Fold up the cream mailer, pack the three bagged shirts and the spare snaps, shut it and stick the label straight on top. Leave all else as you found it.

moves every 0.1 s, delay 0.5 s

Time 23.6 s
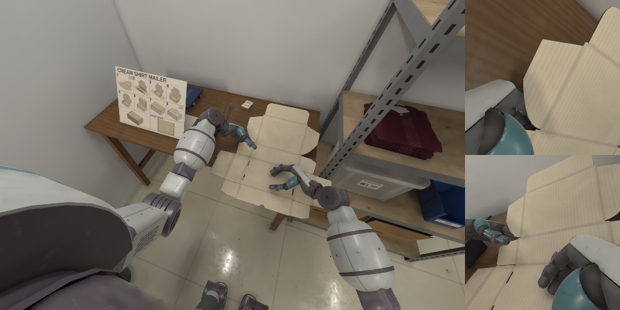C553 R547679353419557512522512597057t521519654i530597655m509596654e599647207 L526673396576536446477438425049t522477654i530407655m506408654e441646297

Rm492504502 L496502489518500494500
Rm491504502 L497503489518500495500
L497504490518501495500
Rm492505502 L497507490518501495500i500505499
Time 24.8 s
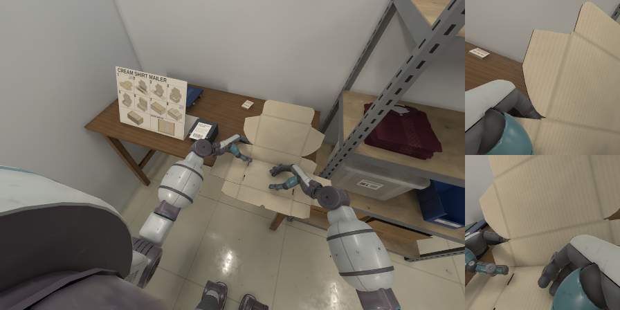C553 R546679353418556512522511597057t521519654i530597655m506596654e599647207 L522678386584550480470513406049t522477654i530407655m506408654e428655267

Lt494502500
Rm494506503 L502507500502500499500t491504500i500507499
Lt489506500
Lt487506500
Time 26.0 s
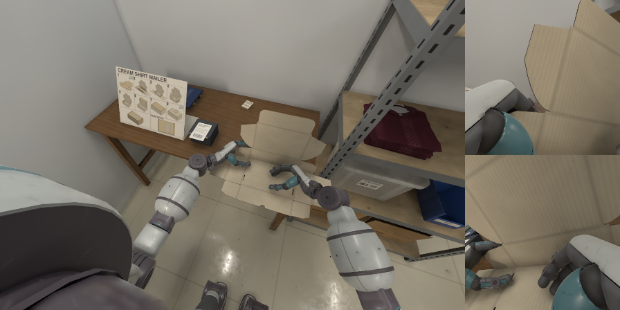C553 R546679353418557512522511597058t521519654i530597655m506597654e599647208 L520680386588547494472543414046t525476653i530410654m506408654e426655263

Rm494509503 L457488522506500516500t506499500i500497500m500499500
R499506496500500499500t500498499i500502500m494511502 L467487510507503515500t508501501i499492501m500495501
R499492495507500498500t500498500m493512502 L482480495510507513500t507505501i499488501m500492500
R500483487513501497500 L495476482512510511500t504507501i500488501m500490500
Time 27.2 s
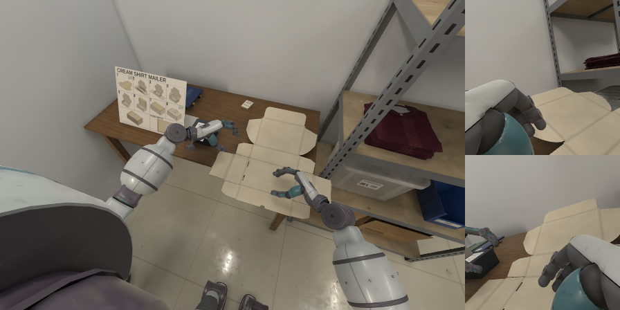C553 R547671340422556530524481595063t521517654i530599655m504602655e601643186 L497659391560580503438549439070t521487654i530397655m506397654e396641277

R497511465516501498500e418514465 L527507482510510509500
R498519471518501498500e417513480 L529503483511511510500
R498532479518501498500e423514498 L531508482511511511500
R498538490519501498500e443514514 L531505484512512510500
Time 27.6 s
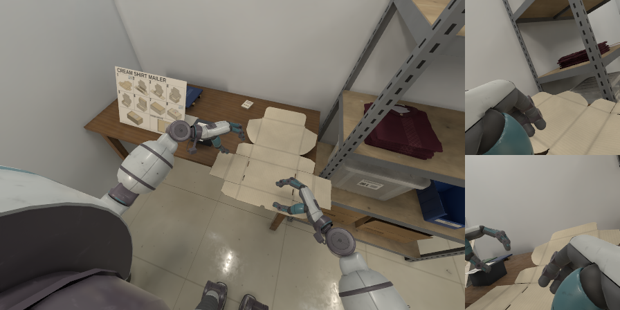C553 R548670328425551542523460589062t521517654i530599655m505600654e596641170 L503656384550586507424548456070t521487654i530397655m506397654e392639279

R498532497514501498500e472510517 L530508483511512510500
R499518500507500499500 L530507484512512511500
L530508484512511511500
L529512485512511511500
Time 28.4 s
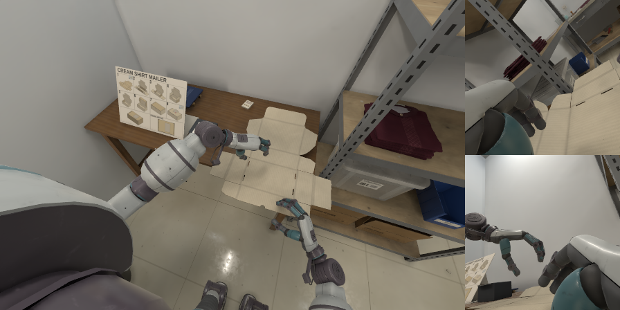C553 R547684316429535561522429567062t521517654i530599655m505599654e556649166 L528661371527593526404528499070t521487654i530396655m506397654e402639290

R502500507e508501504 L506531501509508508500
R506500517e515504512 L502527499
R509500525e516507520 L500522499
R509502527e512507523 L499519499
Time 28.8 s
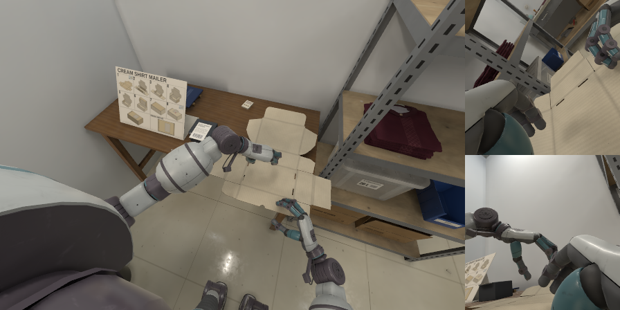C553 R547684316429535561522429567062t521517654i530599655m505599654e556649166 L535670369519591537402514516070t521487654i530396655m506397654e407639295

R507500521e508505518 L499512500
R504501511 L499512501t503500500
hold
L499511502499501500500t505500500
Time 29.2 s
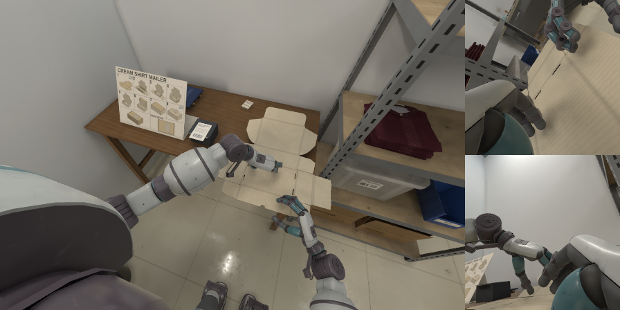C553 R549684322429535561522429567062t521517654i530599655m505599654e561650170 L536681369516589543403506524070t521487654i530396655m506397654e409640295

Lt506500500i502500500
Lt507500500
Li503501500
R501500502 Lt507500501
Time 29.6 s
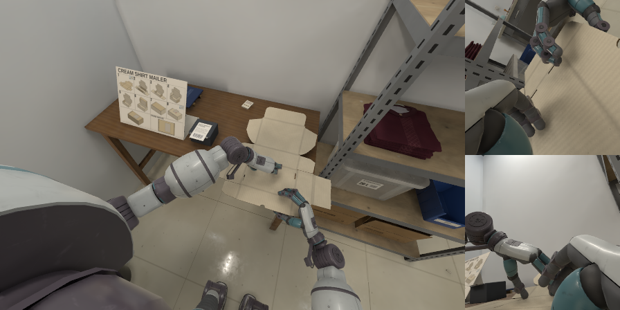C553 R551684328428535560522429567062t521517654i530599655m505599654e563652176 L537682369515589543403505524071t518488653i528396654m506397654e409640296

R502499503 Lt508500501i503501501
hold
R501500503 Lt508500501
Lt509500501
hold
R501499502 Lt509500501i502501500
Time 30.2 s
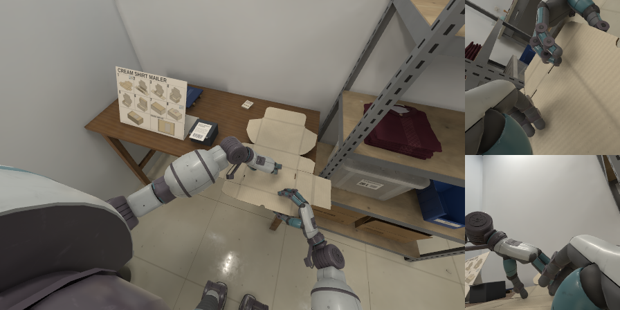C553 R551684328429535561522429567062t521517654i530599655m505599654e563652176 L537682369516589543403505524071t519488653i529396654m506397654e409640296

R500494502 Lt509500501
R500488503499500500500 Lt510500501
R500481506494500502500
R502476509489500504500
R504475514485500505500t501502500e557486495 Li502502500
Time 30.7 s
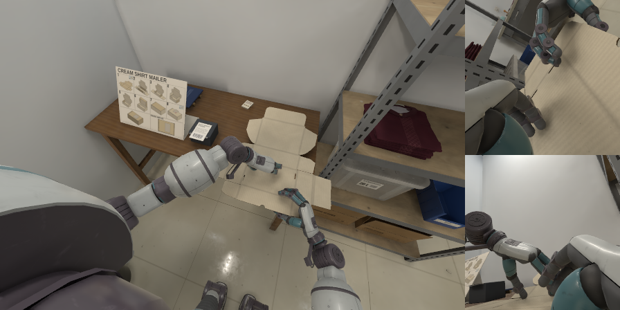C553 R551684328429535561522429567062t521517654i530599655m505599654e563652176 L537681369516589543403505524071t520488653i530396655m506397654e409640296

R505477519484500505500t501504500 Lt510500500
R506480524483500505500 Lt511500500
R506485526483500505500t502506499e586472527 L499512500
R508490527484501505500e580469535
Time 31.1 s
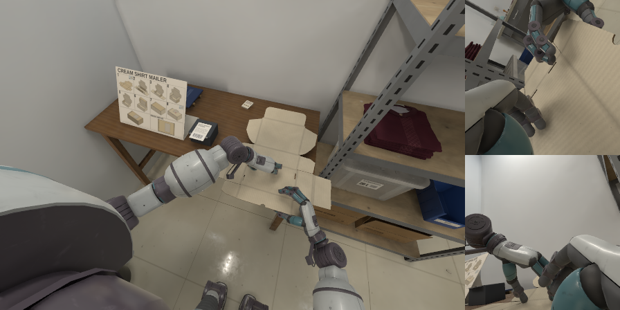C553 R551679329428537559523433571064t521515653i530599655m505599654e570650173 L537681369515589544403505524071t520487653i530396655m506397654e409640296

R508494527486501505500t504509500e572466541 Li501502501
R509497526488501504500t504510500e566464545
R509502524489501503500e557464545 Lt511499501
R510507521490500503500t502510500e543469541 Lt511499501
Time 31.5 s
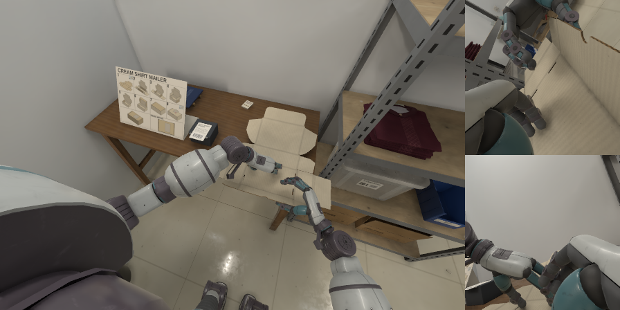C553 R553670336425544549527453584067t519512653i530599655m505599654e602641180 L537681370515589544403505524071t521488653i530396654m506397654e409640296

R511508522492500503500e525481534
R511514525494500502500t500509500e501502524 Lt511498500i501501500
R509516523496500501500e485516514
R506510515e485514506
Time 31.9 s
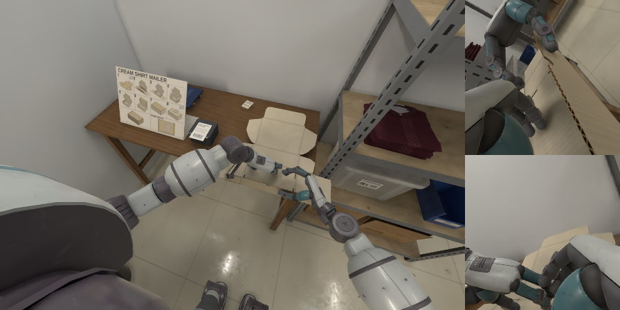C553 R555668346422548541530471591064t522514653i530599655m505599654e628628197 L537681370516589544403505525071t521488653i530397655m506397654e409640296

R502501501501501499500t497506499e496504497
R495491485504501497500t496507499e502497483
R490488473507500497500t495506499e493503467
R489491469509500497500t496502499e472517456 Lt512498501
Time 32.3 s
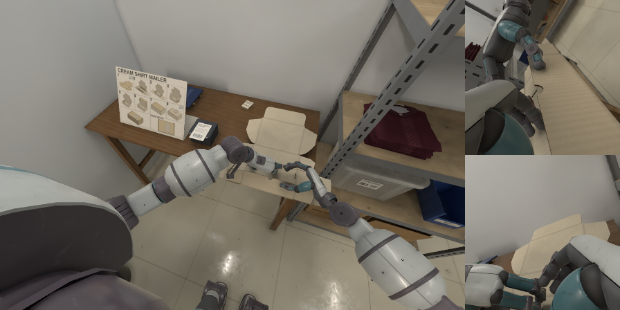C553 R559672354420549536531482593060t524518654i530599655m505599654e631626207 L537681369516589544403505525071t521488653i530397655m506397654e409640296

R488500470510500497500t497500500e451530451
R488502472510500497500t498498500e437535450
R496499472509500497500t498496500i500501500m500501500e444526454 Li502502500
R513489472t499494500i500503500m500503500e472505460
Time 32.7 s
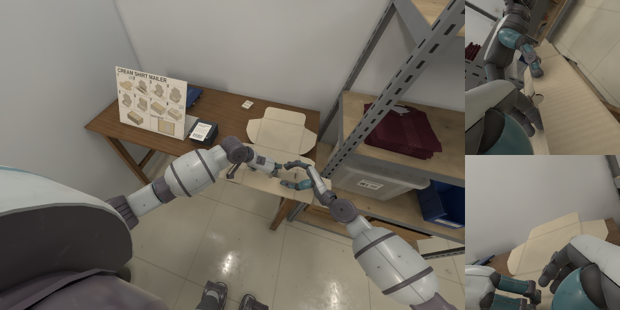C553 R558670351421549537531479593056t523522653i530599655m505599654e630627201 L537681369515589544403505525071t521488653i530396655m506397654e409640296

R530481472t501493500e500488466
R540479474499499502500e513480471 Lt512499500
R543489476496499503500 Li501503500
R546496485495499504500
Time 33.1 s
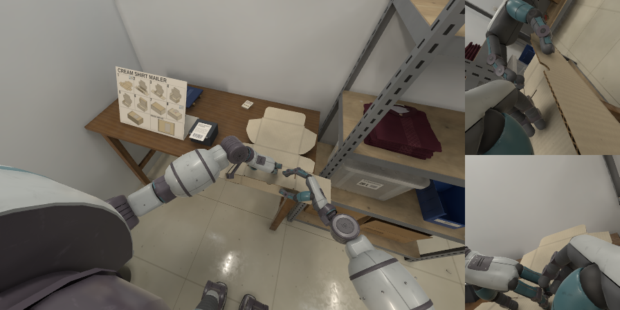C553 R555668338424547544529464589058t520521653i530599655m505600654e611637182 L537681369515589544403504525071t521487653i530396655m506397654e409640296

R548506491495499504500
R550514496494499504500e508495501
R544522502494499504500e509498510
R529532512494499504500 Li501503500
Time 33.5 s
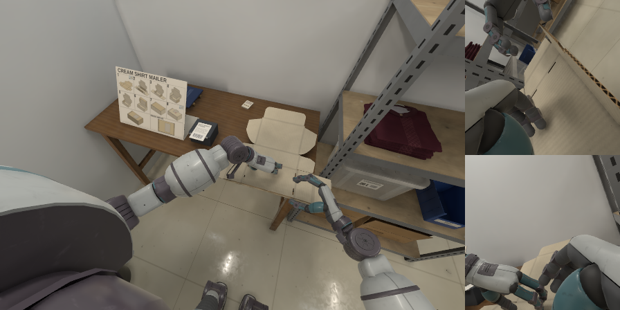C553 R569661327423547544529465589067t521514653i530601655m505602654e614630170 L537681370515589544403504525071t521488653i530396655m506397654e409640296

R513532516495500503500
R502521511
R500507504
R500501501499500499500
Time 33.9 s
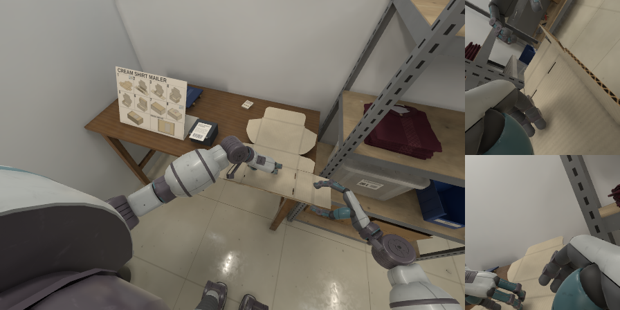C553 R586664324421546540530472591067t521514653i530602655m505602654e618627169 L537681369515589544403505525071t521488653i530396655m506397654e410640296

hold
hold
R498505499
R494507499500499500500
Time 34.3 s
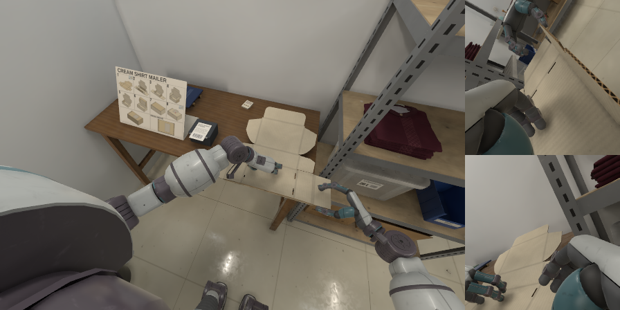C553 R591674329419545537530478593067t521514653i530602655m505602654e617631176 L537681369515589544403504525071t521488653i530396654m506397654e409640296

R486508502 Lt512497501
R479506508 Li501503501
R474506510
R476505510e497504507 Lt512497500
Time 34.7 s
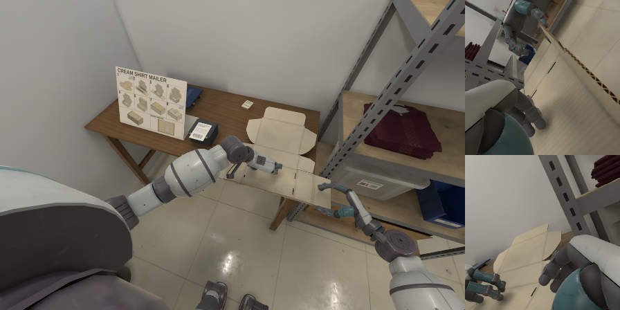C553 R591674329419546537530478593067t521514653i530602655m505602654e617630176 L537681370515589544403504525071t521488653i530396654m506397654e409640296

R488502510
R501497513
R507494519 Li500503500
R505492525
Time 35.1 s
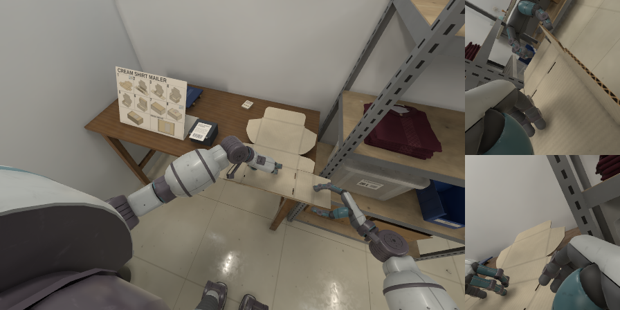C553 R584677330418545536529478593067t521514653i530602655m505602654e614633177 L537681370515589544403504525071t521488654i530397655m506397654e409640296

R498491530t501501501
R491492530
R484494527
R479497522t502503500e506500519 Li501503499
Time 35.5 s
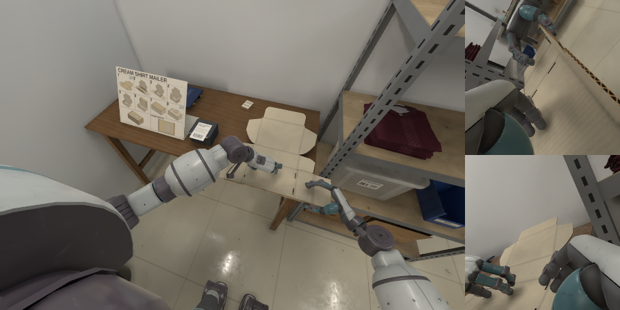C553 R581677334419545536529478593068t521514653i530602655m505602654e616634182 L537681370516589544403505525071t521488653i530396655m506397654e409640297

R474499515t502504500
R471501507
R470504499 Li501503500
R472506493
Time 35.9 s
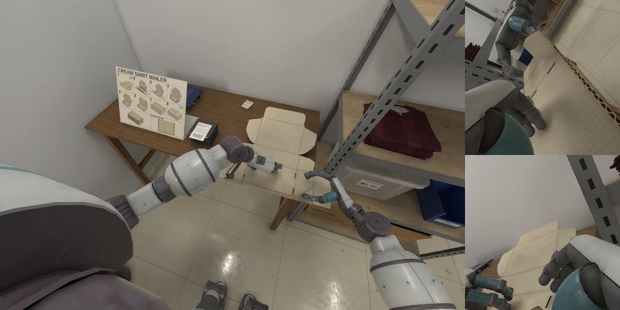C553 R579673346418545536529478593070t520512653i530602655m505602654e618635192 L537681370516589544403505525071t521488653i529397655m506397654e409640297

R482506494
Rt500499500 Li501503501
Rt500498500
R504500502
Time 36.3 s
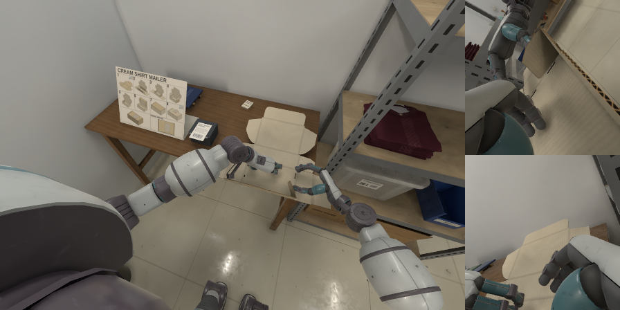C553 R568672350418545536529478593066t522516653i530602655m505602654e619635196 L537681370515589544403504525071t521488653i530396654m506397654e409640296

R521497505 Lt511497500
R540494506t500498499
R551495496t500498499
R550499484t499499500e506492483
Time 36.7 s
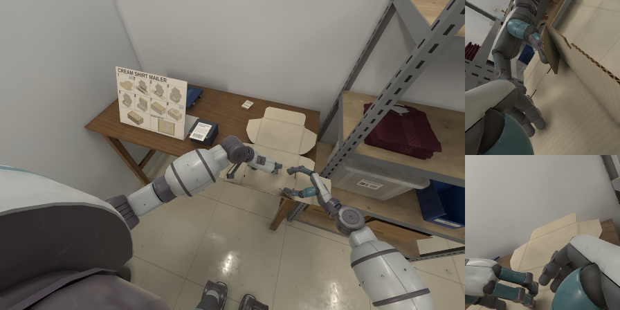C553 R562674348419545536529478593066t522516654i530602655m505602654e618635195 L537681370515589544403504525071t521488653i530397654m506397654e409640297

R542501478e505492480 Lt511497501
R533501481e503494483
R519502489
Lt511497501
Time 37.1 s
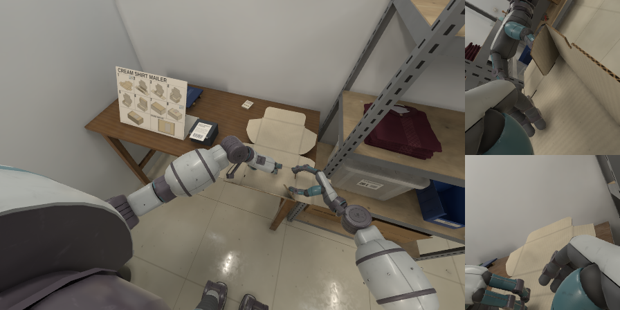C553 R575672349419546536529478593068t522514653i530602655m505602654e619634194 L537681370516589544403505525071t521488653i530396655m506397654e409640296

hold
Lt510497500
Lt510497500
hold
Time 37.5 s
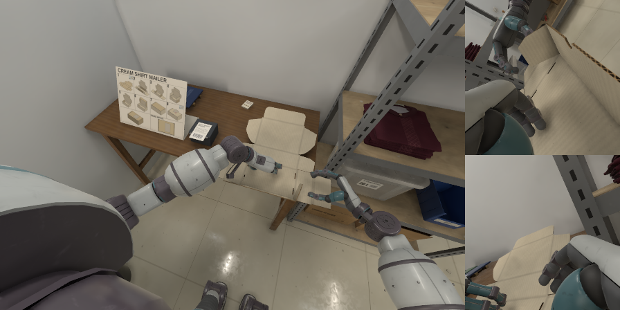C553 R589672341419545536529478593068t521514653i530602655m505602654e620632187 L537681370515589544403504525071t521488653i530397655m506397654e409640297

R500502501
Li502502500
hold
R500501501 Lt509497500
hold
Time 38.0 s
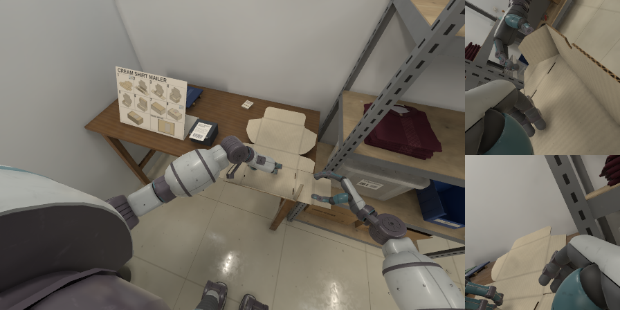C553 R589672341419545536529478593068t521514653i530602655m505602654e620632187 L537681370515589544403504525071t521488653i530397655m506397654e409640296

Li501503500
R500500505502500497500
R500498512507499492500
R501496518511499487500
R501496520512499486500
R502496521512499486500 Lt509496501i501502500
R502497520512499486500
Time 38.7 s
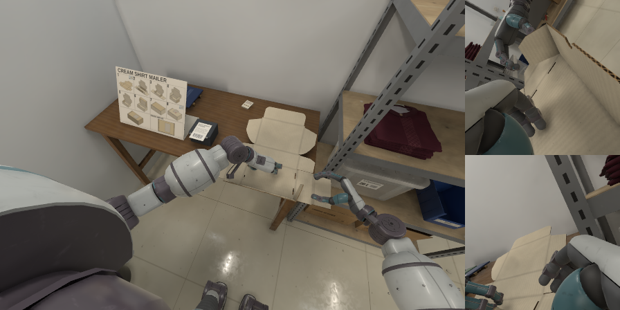C553 R589672341419546536529478593068t521514653i530602655m505602654e620632187 L537681370515589544403505525071t521488653i530397655m506397654e409640296

R501497520512499486500
R501497520513499486500
R501497520513499486500e483512517
R501499519512499486500e485510517
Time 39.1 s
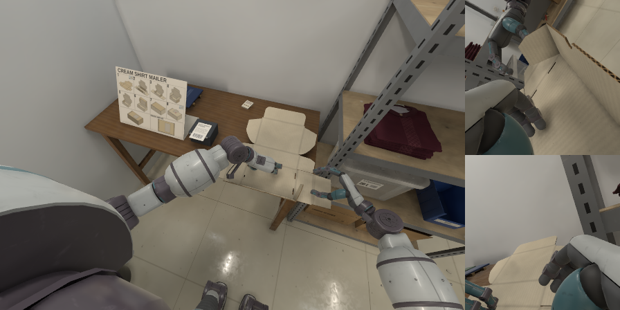C553 R590670348427553543522460589068t521514653i530602655m505602654e613638192 L537681370515589544403505525071t521488653i530397655m506397654e409640296

R502498519512499486500e484510518 Lt509497500
R502500520512499486500
R504502519512499486500
R506503519512499486500
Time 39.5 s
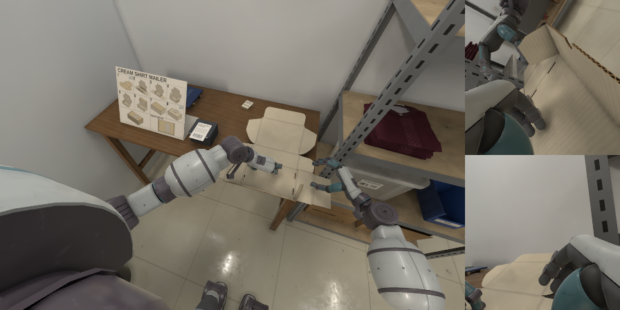C553 R591669357438558553509439578068t521514653i530602655m505602654e605644199 L537681370515589544403504524070t521487653i530396654m506397654e410640296

R508505518512499486500 Li502503500
R509509517512499486500
R510510516512499486500
R509510515511499486500 Lt508497501
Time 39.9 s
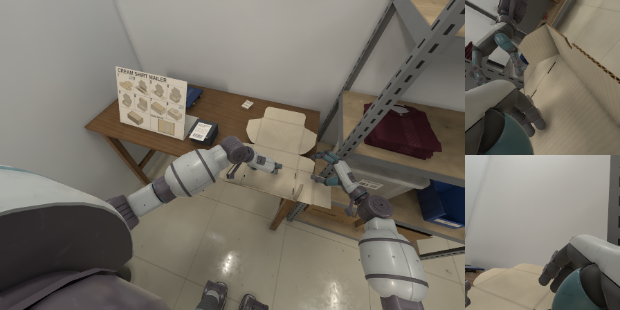C553 R592668365449559563494425566068t521514653i530602655m505602654e598648207 L537681370515589544403504524071t521487653i530396654m506397654e409640296

R508509516511499485500
R507510516512499485500
R505509513509499489500 Li501503501
R502506507504499495500
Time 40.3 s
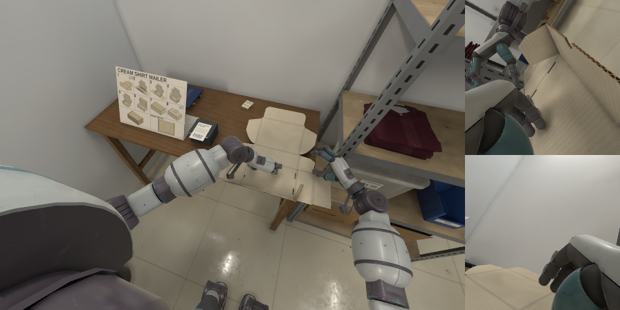C553 R595670371459557571480418553068t521514653i530602655m505602654e591651217 L537681370515589544403504524071t521488653i530396654m506397654e409640296

hold
Lt508497500
hold
hold
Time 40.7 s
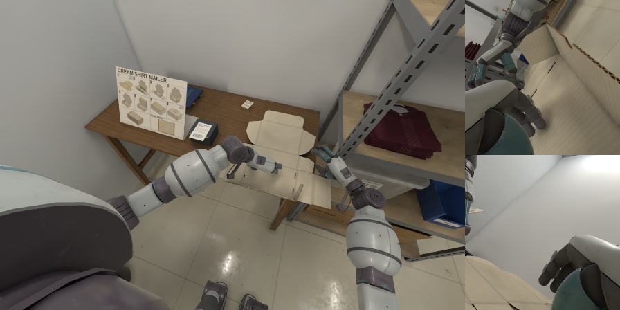C553 R599673378469550581461416537068t521514653i530602655m505602654e587651226 L537681369515589544403504524071t521488653i530397654m506397654e410640296

hold
R501502502
Li502502500
hold
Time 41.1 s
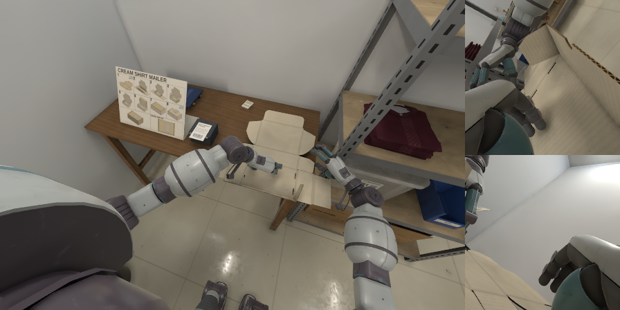C553 R599674378469550581460416536068t521514653i530602655m505602654e587651226 L537681370516589544403505525070t520488653i530397655m506397654e409640296

hold
R496502505
R492503509
R488503509e497501503
R487502505
